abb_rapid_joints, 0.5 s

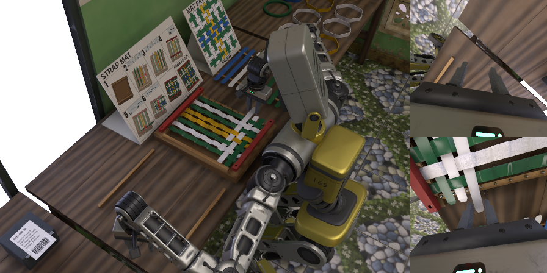R joints 97 49 -85 134 -79 95 -6, 302 -153 53, 0 -1 -100, 100 2 0, 24. L joints 107 105 -82 104 92 -115 -62, 257 537 106, 0 0 -100, 88 48 0, 50. Torso joints 234. Base. Camera -202 878 1206, 38 -53 -76, -82 -58 0
T_ROB_R: MoveAbsJ [97.4,49.5,-84.9,133.8,-79.2,94.8,-5.9], vmax, fine, tool0;
T_ROB_R: g_MoveTo 24.3;
T_ROB_L: MoveAbsJ [107.4,104.5,-82.3,103.8,91.9,-114.9,-61.7], vmax, fine, tool0;
T_ROB_L: g_MoveTo 49.7;
Set_torso [234.0];
Set_base [0.0,0.0,0.0];

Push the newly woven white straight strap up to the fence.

T_ROB_R: MoveAbsJ [96.6,56.1,-84.6,135.2,-79.8,95.5,-11.2], vmax, fine, tool0;
